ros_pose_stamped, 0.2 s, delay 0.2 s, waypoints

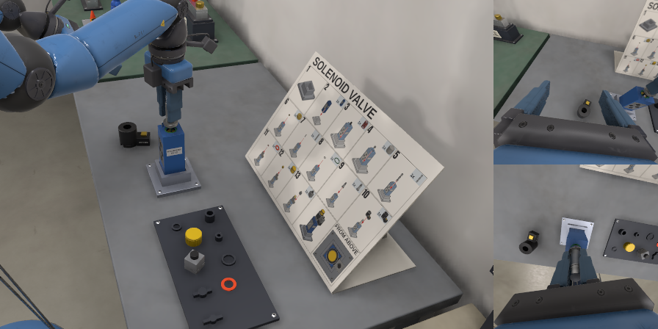R 531 104 179, 0 0 -100, 28 -96 0, 19. L 456 310 218, 81 8 -58, 4 -100 -8, 94. Base. Camera 284 -674 709, 38 68 -63, 90 -44 7
right_pose: {position: {x: 0.5308, y: 0.1040, z: 0.1793}, orientation: {x: -0.990, y: -0.140, z: 0.000, w: 0.001}}
right_gripper: {position: 0.0186}
left_pose: {position: {x: 0.4559, y: 0.3105, z: 0.2178}, orientation: {x: -0.889, y: -0.001, z: -0.456, w: 0.043}}
left_gripper: {position: 0.0940}
base: {forward: 0.0000, left: 0.0000, turn_left: 0.000}

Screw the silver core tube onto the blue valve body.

right_pose: {position: {x: 0.5309, y: 0.1038, z: 0.1703}, orientation: {x: -0.990, y: -0.140, z: 0.000, w: 0.001}}
right_gripper: {position: 0.0001}
left_pose: {position: {x: 0.4556, y: 0.3103, z: 0.2179}, orientation: {x: -0.889, y: -0.001, z: -0.456, w: 0.043}}
base: {forward: -0.0001, left: -0.0001, turn_left: 0.000}
